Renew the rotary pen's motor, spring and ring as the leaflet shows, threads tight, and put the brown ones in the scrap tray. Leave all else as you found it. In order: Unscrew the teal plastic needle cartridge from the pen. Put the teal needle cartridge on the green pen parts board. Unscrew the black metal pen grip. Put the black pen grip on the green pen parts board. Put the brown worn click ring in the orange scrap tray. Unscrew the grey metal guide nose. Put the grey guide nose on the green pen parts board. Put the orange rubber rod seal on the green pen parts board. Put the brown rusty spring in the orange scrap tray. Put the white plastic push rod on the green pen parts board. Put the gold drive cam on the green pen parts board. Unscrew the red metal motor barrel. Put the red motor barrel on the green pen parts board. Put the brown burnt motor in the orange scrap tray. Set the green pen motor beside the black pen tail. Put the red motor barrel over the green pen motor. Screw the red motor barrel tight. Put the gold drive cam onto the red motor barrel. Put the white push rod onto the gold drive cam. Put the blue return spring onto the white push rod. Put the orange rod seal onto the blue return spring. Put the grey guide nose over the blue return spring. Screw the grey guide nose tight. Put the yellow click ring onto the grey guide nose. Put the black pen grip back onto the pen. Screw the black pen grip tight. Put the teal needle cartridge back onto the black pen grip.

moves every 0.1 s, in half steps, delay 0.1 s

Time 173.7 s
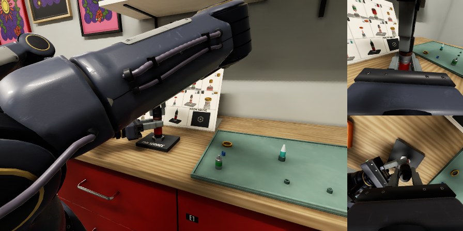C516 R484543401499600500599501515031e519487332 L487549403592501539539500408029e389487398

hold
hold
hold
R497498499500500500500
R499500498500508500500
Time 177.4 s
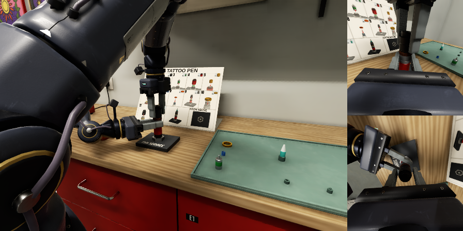C516 R484543401499600500568501573042e497458329 L487550403592501539539500408029e389487398

R499498498502520499500
R499498498
hold
R497498499500500500460
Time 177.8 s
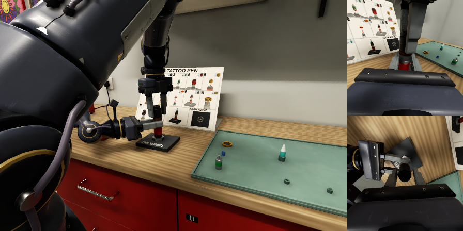C516 R484543401500600500578500562042e498458329 L487550403592501539539500408029e389487398

R499498498500500500460
R499498498500500500460
R499498498500500500462
hold
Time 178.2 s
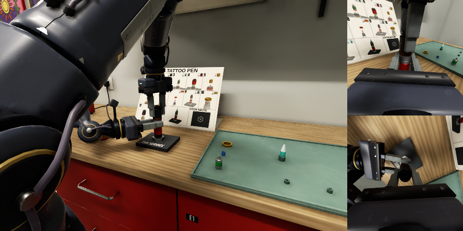C516 R484543401500600500578500562032e498458329 L487550403592501539539500408029e389487398

hold
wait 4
R499494498500484500500
R497492499500468500500
R499492498500462500500
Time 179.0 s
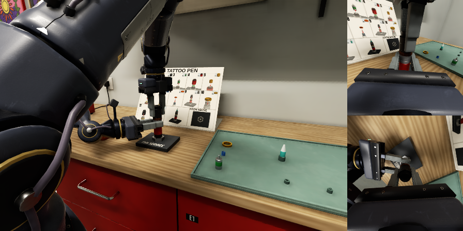C516 R484543401499600500573501568031e498458328 L487549403592501539539500408029e389487398

R499494498500462500500
R499494498500450500500
R499494498500436500500
R499494498500430500500
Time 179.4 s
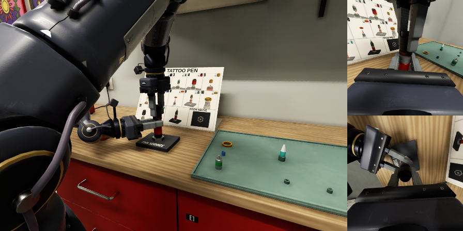C516 R484542401499600500546500589031e500459328 L487549403592501539539500408029e389487398

R499494498500428500500e516516502
R499496498499430498500
R499496498499428498500
R499494498500428500500
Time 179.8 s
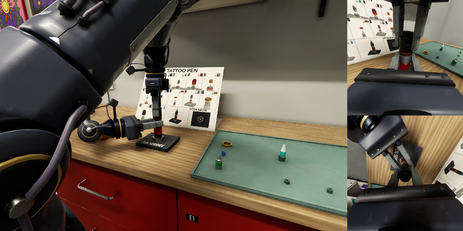C516 R484542401500600500495500600031e503462328 L487549403592500539539500408029e389487398

R499494498500428500500e516516502
R499494498500428500500
R499496498499428498500
R499496498499430498500
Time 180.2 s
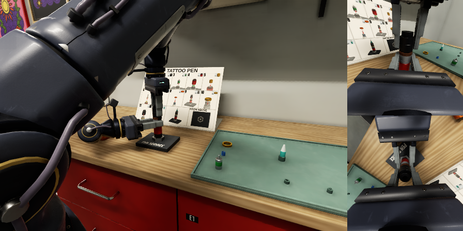C516 R484542402499600500445500584031e506464328 L487549403592500539539500408029e389487398

R499496498500428500500e514516503
R499494498500428500500
R499494498499430498500
R499498498499428498500
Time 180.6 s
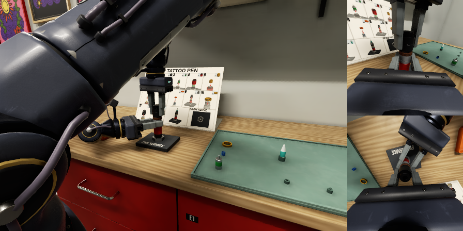C516 R484542402500600500410500545031e508467329 L487550403592501539539500408029e389487398

R498500496500428500500e514520503
R498498496500428500500
R499500498500430500500
R499500498500444500500
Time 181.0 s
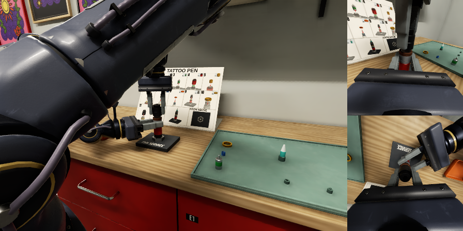C516 R484542402500600500400500493031e511470329 L487550403592501539539500408029e389487398

R499500498500458500500
R499498498500478500500
hold
hold
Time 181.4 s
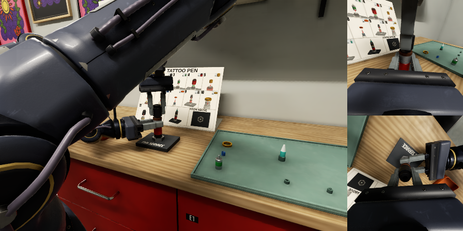C516 R484542402500600500405499468031e511471329 L487550403592501539539500408029e389487398

R498492496
R498486496
R497480499
R497476499
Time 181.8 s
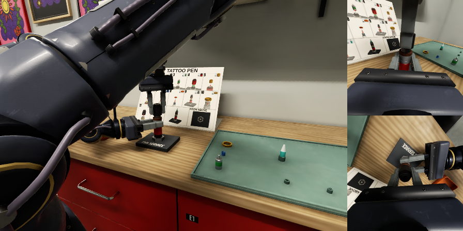C516 R484540401500600500405499468031e511470329 L487550403592501539539500408029e389487398

R497472499e500498500
R499474498
R499480498
R497484499
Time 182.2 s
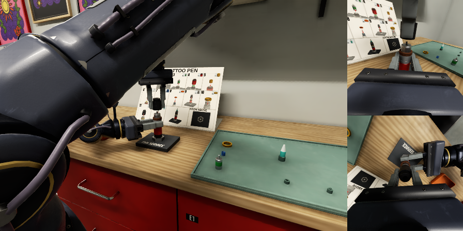C516 R484535402500600500405500468031e511469328 L487550403592501539539500408029e389487398

R497490499
hold
R499498498
hold
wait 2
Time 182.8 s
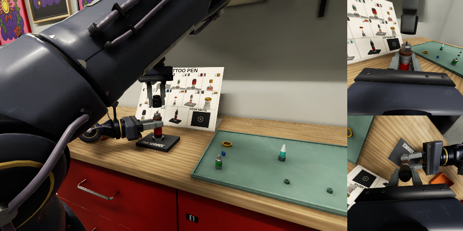C516 R484534402500600500405500468031e510468328 L487550403592501539539500408029e389487398

R507488497
R517480493
R536482487
R554490484
R573498478
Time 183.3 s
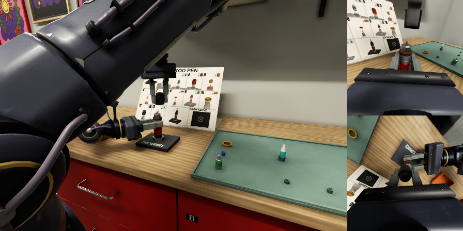C516 R490531400500600500405500468031e512467324 L487550403592501539539500408029e389487398

R587506474e532508467
R591516473
R592522472
R591524473
